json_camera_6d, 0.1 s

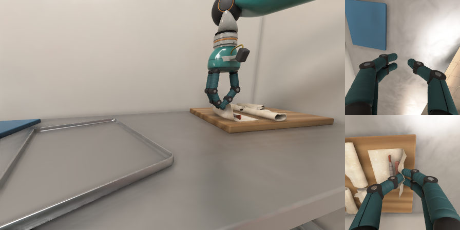R 143 -32 389, 4 98 22, -97 9 -23, 0, tips 0 -6 145, 12 6 146, -12 6 146. L -456 -48 116, -6 93 36, 36 36 -86, 21, tips 0 20 145, 12 -19 146, -12 -19 146. Base. Head -18 12. Camera 959, 0 -98 -21
{"right": {"position": [0.143, -0.032, 0.389], "rotation": [0.242, 0.204, -0.949, -0.970, 0.088, -0.229], "gripper": 0.000, "thumb": [0.000, -0.006, 0.145], "index": [0.012, 0.006, 0.146], "middle": [-0.012, 0.006, 0.146]}, "left": {"position": [-0.456, -0.048, 0.116], "rotation": [0.930, -0.078, 0.360, 0.363, 0.359, -0.860], "gripper": 0.021, "thumb": [0.000, 0.020, 0.145], "index": [0.012, -0.019, 0.146], "middle": [-0.012, -0.019, 0.146]}, "base": [0.000, 0.000, 0.000], "head": [-0.313, 0.209]}

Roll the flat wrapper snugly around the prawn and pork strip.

{"right": {"position": [0.148, -0.032, 0.390], "rotation": [0.236, 0.206, -0.950, -0.972, 0.038, -0.233], "gripper": 0.000, "thumb": [0.000, -0.004, 0.144], "index": [0.012, 0.004, 0.145], "middle": [-0.012, 0.003, 0.145]}, "left": {"position": [-0.456, -0.048, 0.116], "rotation": [0.930, -0.078, 0.360, 0.363, 0.359, -0.860], "gripper": 0.021, "thumb": [0.000, 0.020, 0.145], "index": [0.012, -0.019, 0.147], "middle": [-0.012, -0.019, 0.146]}, "base": [0.000, 0.000, 0.000], "head": [-0.312, 0.209]}
